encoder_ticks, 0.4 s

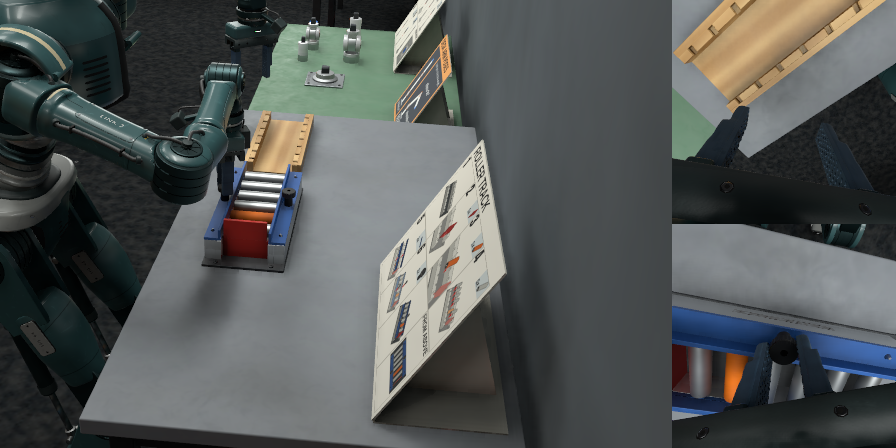R joints 75 19 -83 113 -102 97 67, 344 -11 83, -1 1 -100, -43 90 1, 25. L joints 86 94 -81 123 93 -94 -20, 322 411 151, 0 0 -100, -76 -65 0, 66. Torso joints 407. Base. Camera 650 -1512 858, -5 87 -49, 99 9 5
2899,2265,1106,3339,886,3151,2811,25,3028,3113,1131,3442,3111,974,1819,66,407,0,0,2048

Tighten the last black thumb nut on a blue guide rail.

2899,2265,1106,3338,886,3150,2810,40,3028,3113,1131,3442,3111,974,1819,66,407,0,0,2048
